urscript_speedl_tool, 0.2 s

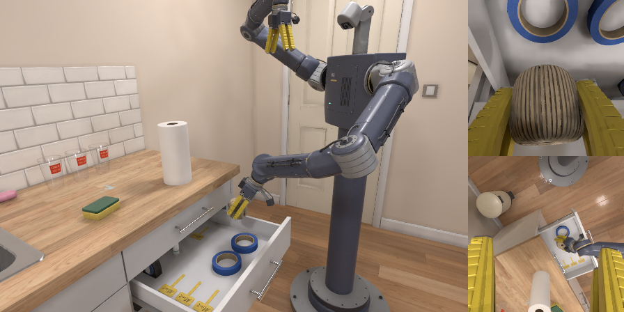R 196 -57 1260, 0 100 0, 44 0 -90, 110. L -9 560 1011, -49 85 19, -36 0 -93, 67. Camera 718, -1 31 95, 100 3 0

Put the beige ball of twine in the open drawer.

speedl(in_tool([0.000, 0.000, 0.000, 0.00, 0.00, 0.00]), a=5) # right
rq_move(0) # right
speedl(in_tool([0.007, -0.004, 0.035, 0.00, 0.00, 0.00]), a=5) # left
rq_move(128) # left
